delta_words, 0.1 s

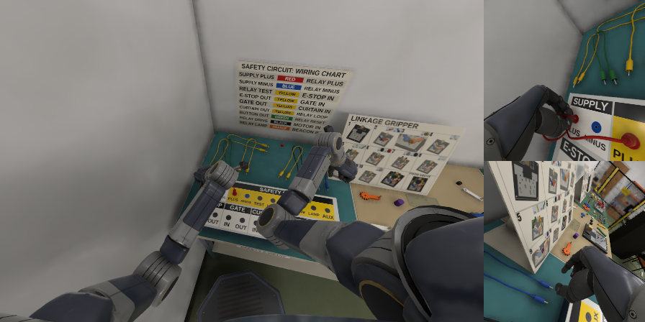R 389 603 402, 2 100 8, 99 0 -16, 12, tips 15 28 124, 15 66 125, 6 44 74, -10 40 66, -22 39 60. L -134 629 373, -15 99 -7, 55 3 -83, 3, tips 15 -37 124, 24 -55 126, 6 -55 125, -10 -42 56, -22 -42 51. Base. Head -11 52. Camera 707, 0 78 62, 100 0 0

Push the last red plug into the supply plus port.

R left 1 down 19 close 1t500500500i500500500m500500500r500500500l500500500 L left 1 down 5 near 1 tipaway 0 close 3t502483494i498509496m499508496r500500500l500500500 B500500500 E500500
